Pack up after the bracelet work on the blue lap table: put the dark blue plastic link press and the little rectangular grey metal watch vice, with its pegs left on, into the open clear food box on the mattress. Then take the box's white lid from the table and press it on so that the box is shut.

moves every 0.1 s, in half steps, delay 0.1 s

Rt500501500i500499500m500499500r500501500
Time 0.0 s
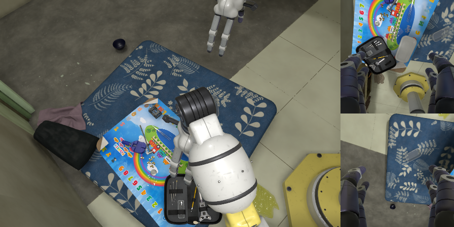C562 R544719470500600500453500412202t529383735i529616735m471616735r471384735e660651486 L501721325500600500548500588202t529617735i529383735m471383735r471617734e548681227

R492502491501500502500t500512500i500488500m500488500r500512500 L497498518e491482508
R480506479503498505500 L492494545e477454519
R467512462504496510500t500510500i500489500m500489500r500511500 L486490577e466422540
R459516453506496513500t500506499i500490499m500490499r500510499 L484488599e463404558
R452518445507496515500t500505500i500489500m500489500r500511500 L480480609e471396572
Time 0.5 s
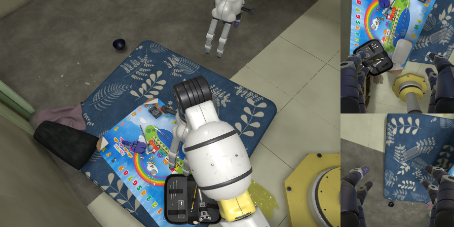C562 R537720463494600502454499411178t529397735i529601735m471601735r471399735e657652484 L498720338501600498548501588202t529617735i529383735m471383735r471617735e543667236

R451520443507496515500t500506500i500489500m500489500r500511500 L477470608505500504500
R450516442506496517500t500507500i500489500m500489500r500512500 L474450598510500508500e500436573
R455516443506496517500t500508500i500489500m500489500r500511500 L474436584510500513500
R454518441506496517500t500508500i500489500m500489500r500511500 L467416565513500518500
R453518442505496516500t500509500i500489500m500489500r500512500 L472400546513500520500
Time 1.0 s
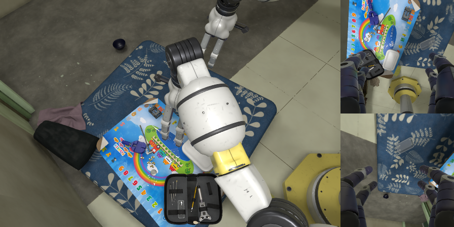C562 R526725450484598507457500410152t529407735i529585735m471585735r471415735e652656479 L493710360497600500548501588202t529617735i529383735m471383735r471617735e542651254

R452520445505496516500t500509500i500489500m500489500r500512500 L475390527514500522500e484458489
R452518445505494516500t500509500i500489500m500489500r500512500 L480388517513502520500
R453518447506494517500t500509500i500488500m500488500r500512500 L480390513512502519500
R453520442506496517500t500510500i500488500m500488500r500512500 L476388515512500519500
R453518442506496517500t500510500i500488500m500488500r500512500 L474388516511500517500e487448494
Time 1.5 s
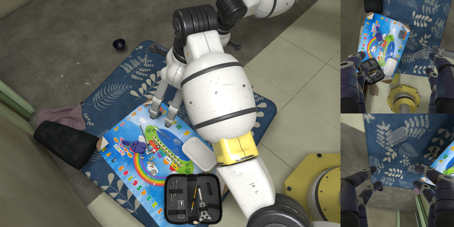C562 R512730435470595512461499408117t529423735i529566735m471566735r471435735e644662472 L485679367479597511548501588202t529617735i529383735m471383735r471617735e539637254

R452516441506496517500t500510500i500488500m500488500r500512500 L476388515509500518500
R451514443506496517500t500511500i500488500m500488500r500512500 L478388514509500518500
R451516443505496516500t500512500i500488500m500488500r500512500 L482390520509500518500e496448500
R451518443505494516500t500512500i500488500m500488500r500512500e477516470 L480388522510500520500
R452518445506494517500t500512500i500488500m500488500r500512500 L478392521509500518500
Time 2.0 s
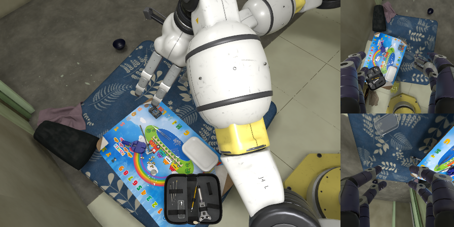C562 R498734421459590515464500407082t529441735i529548735m471548735r471453735e637667463 L479650372464592518547502588202t529617735i529383735m471383735r471617735e537622255

R452516445506496517500t500512500i500489500m500489500r500506500 L477390519512500519500
R455518443506496517500t500512500i500494500m500494500r500505500 L479392515512500519500
R456518447505496516500t500512500i500496500m500496500r500503500 L482404513509500518500e500458496
R463512455504496514500t500503499i500494499m500494499r500507499 L486416511508500516500
R477508470504496510500t500511497i500481495m500481495r500520495 L492446510505500511500
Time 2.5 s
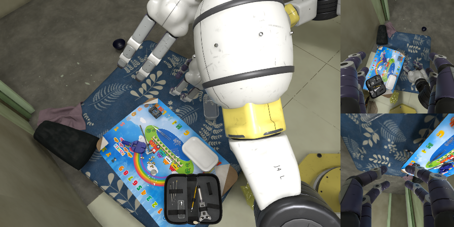C562 R487738408448584518467500406053t529459735i529537735m471537735r471462735e631672454 L473623377452584524547502588202t529617735i529383735m471383735r471617735e538610256

R489504486501498506500t500504499i500495498m500495498r500505498 L496476505504500507500
Rt500513498i500487496m500487496r500513496e505496504
Rt500498502i500511503m500511503r500489503
Rr500490503
Ri500512503m500512503
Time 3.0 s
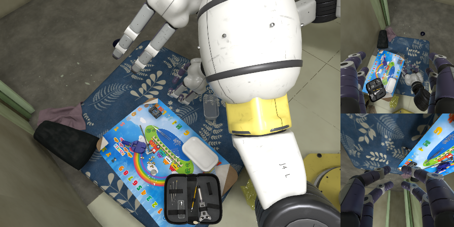C562 R485738406446582518468500405043t529464734i529533734m471533734r471467734e631672454 L473620377449582526547501588202t529617735i529383735m471383735r471617735e538609256

L497502499
hold
L497502499
hold
hold
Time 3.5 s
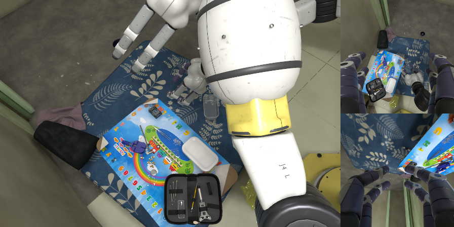C562 R485738406446582518468500405050t529462735i529537734m471537734r471463735e631672454 L472621377449582526547501588202t529617735i529383735m471383735r471617735e538609256

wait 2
L500498500
hold
Re499504503 Le500500500
R500498500
Re498510504 Le499504503
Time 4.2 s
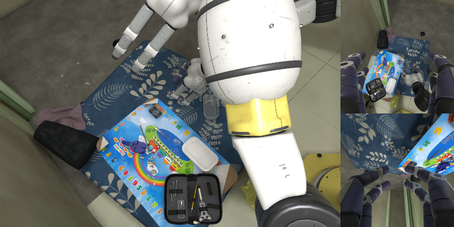C562 R485739406446582518468500405050t529462735i529537734m471537734r471463735e630673454 L472621377449582526547501588202t529617735i529383735m471383735r471617735e538609256

hold
Re498514504 Le500506504
Re496514505 L500498500e500508504
Re494518506 Le500512507
Re494516506 Le500508507
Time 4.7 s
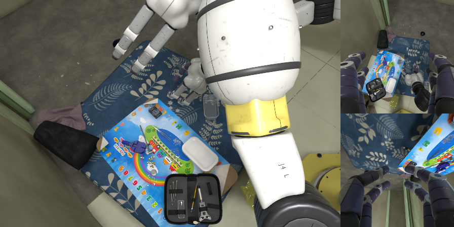C562 R485738406446582518468500405050t529462735i529537734m471537734r471463735e630675455 L472620377449582526547501588202t529617735i529383735m471383735r471617735e538610256

Re494518506 Le500508507
R500498500e493520507 Le501510509
Re493522507 L498500501e501512509
Re490524506 Le501512509
R498498501e490526506 Le501512509
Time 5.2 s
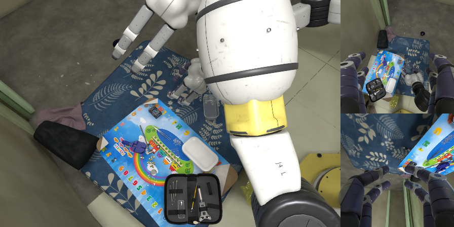C562 R485738406446582518468500405050t529462735i529537734m471537734r471463735e628681457 L472620377449582526547501588202t529617735i529383735m471383735r471617735e538613259

Re488526507 Le501514509
R498498501e488526507 Le501514509
Re488528507 Le501514509
Re487528506 Le500514512
Re487530506 Le500516512
